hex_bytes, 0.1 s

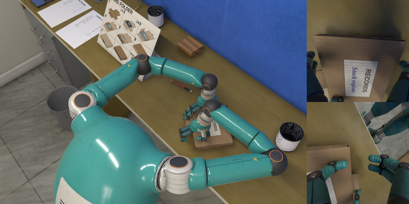R 84 1258 724, -32 95 -4, -94 -33 -14, 44, tips 0 -31 130, 12 30 131, -12 30 131. L 164 1280 870, 0 100 -2, 99 0 12, 126, tips 0 99 128, 12 -98 131, -12 -99 131. Base. Camera 1302, -5 80 60, 100 7 0

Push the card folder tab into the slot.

800800800800800800A208008008008008008008008008007FC7F57CB7DE7FB8000008007F380E800800800800800800800800800
